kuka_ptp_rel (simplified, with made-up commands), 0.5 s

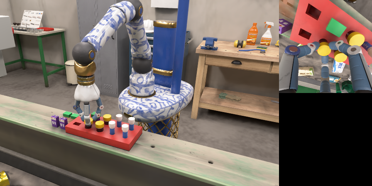R joints -21 27 -13 92 6 62 -96, 534 98 63, -1 -1 -100, -23 97 0, 25, tips 0 -23 146, 17 7 145, -18 9 146. Torso joints 495. Base. Camera 1003 666 492, -74 -54 -40, -59 80 2

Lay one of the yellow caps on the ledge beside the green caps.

PTP_REL {A1 1.00, A2 -0.61, A3 -0.11, A4 -1.22, A5 -0.13, A6 1.86, A7 -0.92}
GRIP(9.2)
SET_index({index_x 0.3, index_y 1.6, index_z 1.4})
SET_middle({middle_x -0.9, middle_y 0.6, middle_z 0.8})
SET_base({forward -0.1, left 0.3, turn_left 0.11})
